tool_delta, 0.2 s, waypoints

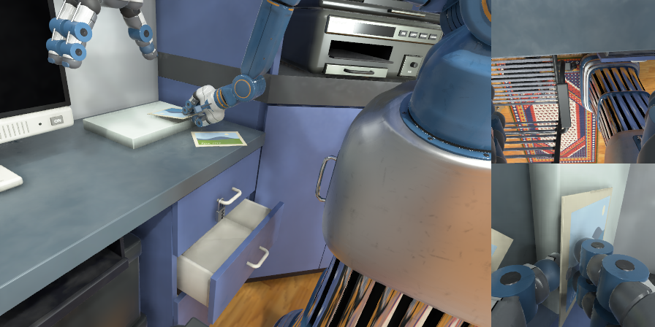R -132 279 859, -73 54 43, -47 -84 27, 0, tips 0 -13 116, 15 9 120, -15 9 120. L -192 64 460, 0 100 0, 50 0 86, 115, tips 0 72 116, 15 -71 117, -15 -71 117. Camera 1125, 5 45 89, 99 -10 0

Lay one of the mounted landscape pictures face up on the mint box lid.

R499491504505500500500t500507495i500495497m500495497 L500500500500500500500
